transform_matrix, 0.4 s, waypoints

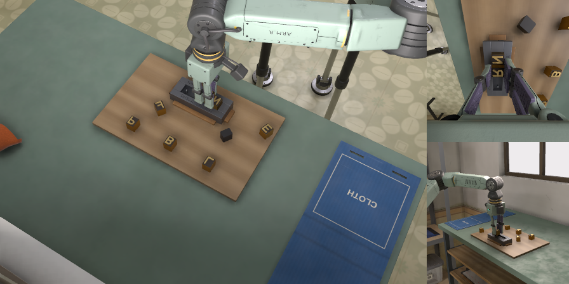R 585 -256 65, 0 0 -100, 94 -34 0, 23. Camera 1175 -147 926, -48 -8 -88, -18 98 1
matrix: 0.344 0.939 0.003 0.585 0.939 -0.344 0.000 -0.256 0.001 0.002 -1.000 0.065; gripper: 0.023

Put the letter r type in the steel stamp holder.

matrix: 0.344 0.939 0.003 0.584 0.939 -0.344 0.000 -0.255 0.001 0.002 -1.000 0.064; gripper: 0.019
